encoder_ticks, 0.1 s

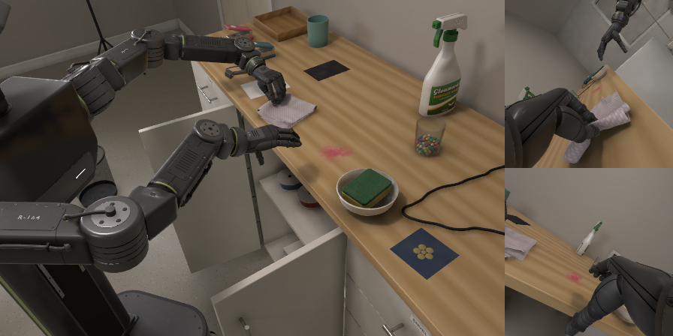R joints 81 -13 -95 79 -159 51 -96, 481 313 953, 26 40 -88, 72 52 45, 81, tips 13 -10 103, 18 89 104, 3 90 105, -11 90 102, -24 88 86. L joints 114 104 -130 67 163 -64 -99, 379 591 906, 41 -28 -87, -72 50 -49, 0, tips 12 -28 105, 19 -41 105, 4 -42 105, -10 -38 102, -24 -40 92. Torso joints 679. Camera 773 -417 1562, -35 69 -64, 93 35 -13
2972,1898,965,2950,240,2627,961,81,13,-10,103,18,89,104,3,90,105,-11,90,102,-24,88,86,3344,3228,572,2815,3899,1317,921,0,12,-28,105,19,-41,105,4,-42,105,-10,-38,102,-24,-40,92,679

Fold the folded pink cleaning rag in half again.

2972,1898,965,2950,240,2626,961,81,13,-10,103,18,89,104,3,90,105,-11,90,102,-24,88,86,3438,3245,489,2790,3905,1295,903,0,13,-31,103,18,-47,106,3,-50,105,-11,-48,103,-26,-50,93,678
